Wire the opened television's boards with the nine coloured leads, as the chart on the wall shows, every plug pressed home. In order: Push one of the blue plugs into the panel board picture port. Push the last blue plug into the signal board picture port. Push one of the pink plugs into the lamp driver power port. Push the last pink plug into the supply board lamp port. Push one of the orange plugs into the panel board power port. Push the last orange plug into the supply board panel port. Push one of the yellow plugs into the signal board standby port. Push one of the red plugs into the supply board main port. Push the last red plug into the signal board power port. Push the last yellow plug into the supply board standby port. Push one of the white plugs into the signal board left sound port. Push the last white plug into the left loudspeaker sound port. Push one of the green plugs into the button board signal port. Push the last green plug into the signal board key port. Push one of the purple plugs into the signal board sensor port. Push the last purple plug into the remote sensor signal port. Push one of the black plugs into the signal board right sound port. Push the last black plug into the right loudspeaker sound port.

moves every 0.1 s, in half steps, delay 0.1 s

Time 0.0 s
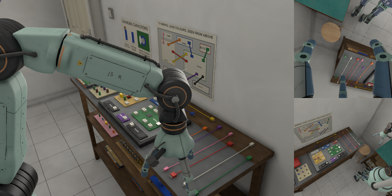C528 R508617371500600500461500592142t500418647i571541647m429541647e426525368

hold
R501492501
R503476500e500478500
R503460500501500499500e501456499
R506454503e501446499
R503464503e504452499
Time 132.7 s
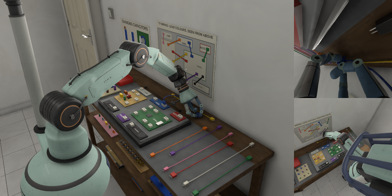C528 R552679529540581457569504573013t500489637i483490605m490508647e478579504

Rm507485493
R502498499
hold
R500500500
Rt500507504m512490492
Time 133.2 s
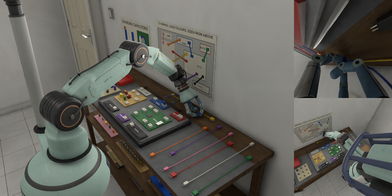C528 R552679529540581457569504573012t500490636i483490605m491509647e478579503

Rt500506505
hold
Rt500507500m511488492
Rm509488493
Rt500508499
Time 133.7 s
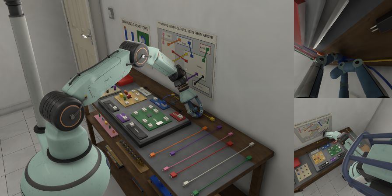C528 R552679529540581457569504573012t500491644i483490605m493510646e478579504

Rt500509499m508488494
hold
hold
hold
R500476500502500499500
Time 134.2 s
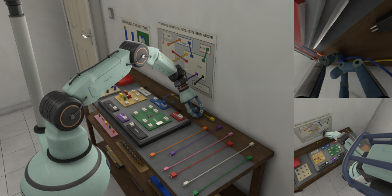C528 R552679529540581457569504573012t500492647i483490605m492511647e478579504

R498450501503500500500
R492426499511500515500
R481416494518502531500
R460418489523498545500
R442430488527492554500
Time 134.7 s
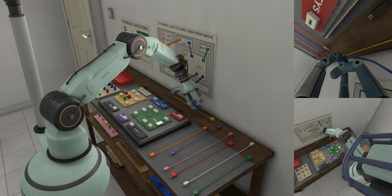C528 R549665529531588463568506573012t500492648i483490605m492511647e477566498

R435448493531488557500
R434462498535488556500
R434472501542486554500
R435480503545486552500
R435486505548488546500
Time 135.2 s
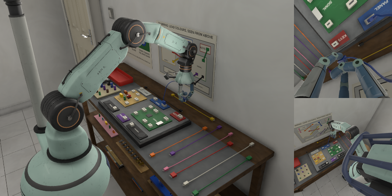C528 R531651528487599494554513583012t500492648i483490605m492511647e477551485

R436492507552490544500
R434498508553494543500
R431506510555498542500
R431518510555504539500
R428528510555508539500
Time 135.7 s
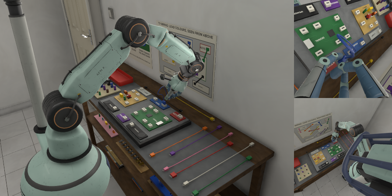C528 R511649532449579535546491588012t500491648i483490605m492511647e482549476

R431538510549514536500
R434548508541518529500
R452548505528514522500
R476540500512508513500
R490526500505504506500
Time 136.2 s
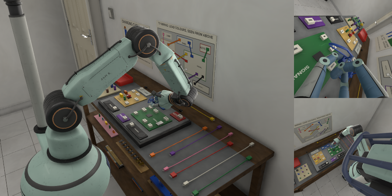C528 R494658535438542566561472575012t500491648i483490605m492511647e490559474

R497510500
hold
hold
R510504493500502500500
R518508487
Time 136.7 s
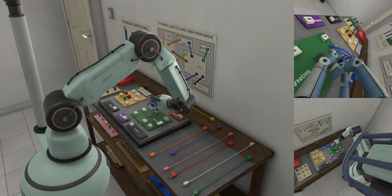C528 R492662535438539568563472573012t500491648i483490605m492511647e491562474

R518508484499502498500
R515506489
R508506497
R502510506
R500510507
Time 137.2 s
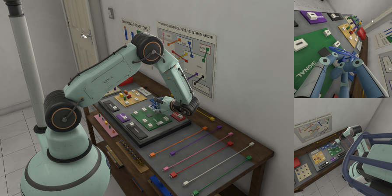C528 R496663532439540569564472572012t500491648i483490605m492511647e493564472

R500508507
R500506507
R500508507
R500508503
R499508498500502500500
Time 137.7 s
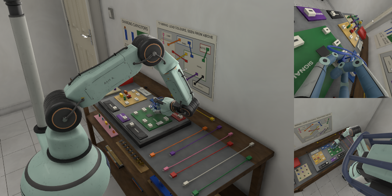C528 R496666535439540569564472572012t500491648i483490605m493511647e494566474

R500508497
R502508499
R502506499
hold
hold
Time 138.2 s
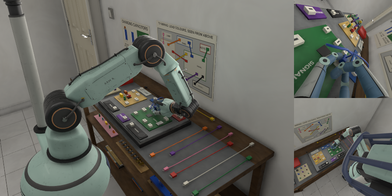C528 R496667534440539569564472571011t500491648i483490605m496512646e494567474

hold
R503506498500500507500
R504510499501500514500
R504510499500500517500
R504510499500500517500
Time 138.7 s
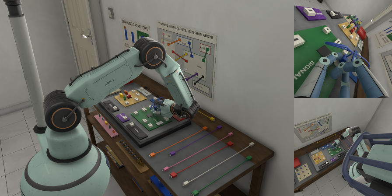C528 R496668534438536569566476571011t500491648i483490605m498512645e495570474

R504510499501500512500
R503510500
hold
hold
hold
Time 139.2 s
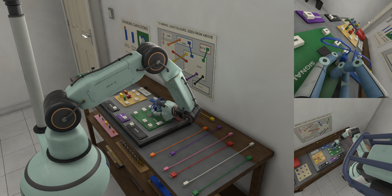C528 R496669534435531569567481572011t500490648i483490605m501511643e497574474

Rt500489502m493504500
hold
Rt500490501
Rm492505501
Rm490506503
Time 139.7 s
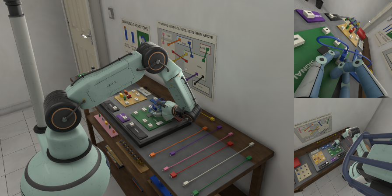C528 R497669534436532569567481572020t500480650i483490605m496514643e497574474

Rm489506504
Rm486506505
Rm485505505
Rm485503504
Rm486500502
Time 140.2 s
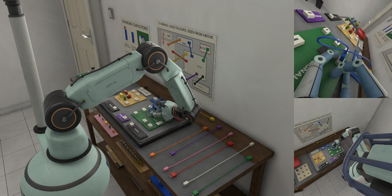C528 R497669534436532569567480571027t500479650i483490605m489520646e497574474

Rm488497500
Rm489495499
R502508499501500504500m489495499
R500502500500504493500
R498496501499508481500m487498501
R497492500499510478500m490501502
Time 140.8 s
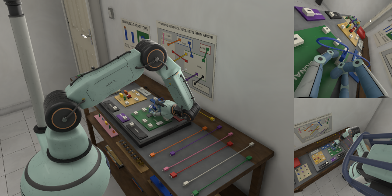C528 R497668535439536571567476570027t500479650i483490605m484516645e496571474

R496490498498510480500m497504503
R494490499496510478500m509506501
R494490499498510477500m508500501
R494490499500510476500m504494500
R494490499498510477500m499491500
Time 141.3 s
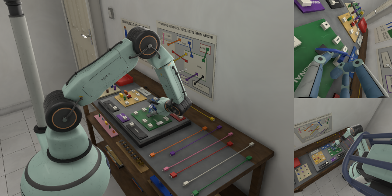C528 R496666534456549575567462564028t500479650i483490605m484520647e490558472

R493492500498508477500
R494492502498508477500m499496499
R496496501497506485500
hold
R502500499500500500500
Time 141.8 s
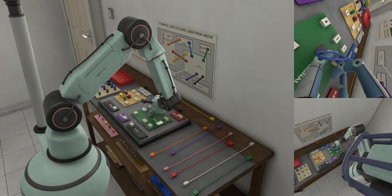C528 R495665535471557577563451560025t500479650i483490605m483511646e483549472

hold
R500500500
R500500500500496500500
R503498500500488503500
R506496498496480505500
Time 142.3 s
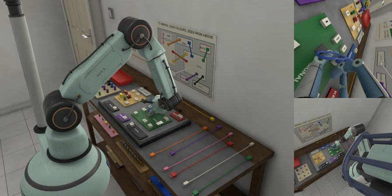C528 R495664535468557576562452562025t500479650i483490605m482511646e484549472

R508498497496478505500
R506498498498480504500
hold
hold
hold
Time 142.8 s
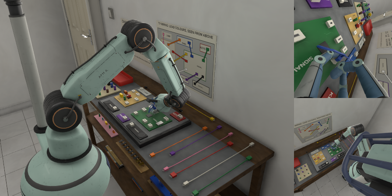C528 R496664534456557569554455571025t500479650i483490605m482511646e486552473

hold
Rt500491500m505496501
hold
Rt500498499m506496501
Rt500505498m505497499
hold
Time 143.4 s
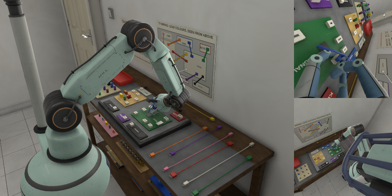C528 R496664534456557569554455571025t500473649i483490605m487507648e486552473

Rt500505498
Rt500503498
Rt500503498
Rt500503498
Rt500503498
Rt500503498
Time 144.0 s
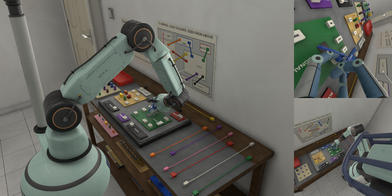C528 R496664534456557569554455571019t500480646i483490605m490506646e486552473

Rt500503498
Rt500503498
Rt500502498
Rt500500499
Rt500499499m501498501
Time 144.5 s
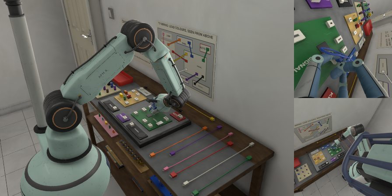C528 R496664534456557569554455571016t500484643i483490605m490506647e486552473

Rt500499498
R501502502t500500498
R502502503t500502497m501498499
R504502505t500506496m501498498
R504504505t500509495m500498498
